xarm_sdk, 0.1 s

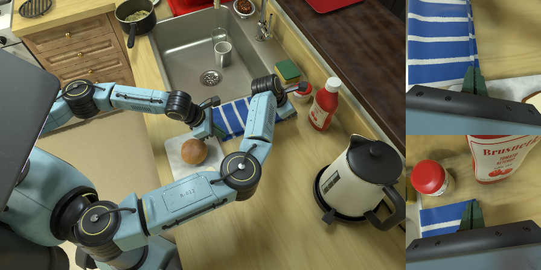R 638 -486 22, 37 -38 -85, -72 -70 0, 2. L 461 -301 22, 27 -51 -82, -88 -47 0, 2. Camera 11 -554 839, 43 32 -84, 46 -88 -10
right.set_servo_cartesian([637.8, -486.0, 21.8, 180.0, -32.1, -45.9])
right.set_gripper_position(16)
left.set_servo_cartesian([461.1, -300.8, 22.4, 180.0, -35.2, -62.0])
left.set_gripper_position(18)

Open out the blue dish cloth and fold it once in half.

right.set_servo_cartesian([637.9, -485.8, 21.8, 180.0, -32.2, -45.9])
right.set_gripper_position(155)
left.set_servo_cartesian([461.0, -300.8, 22.5, 180.0, -35.1, -62.0])
left.set_gripper_position(157)
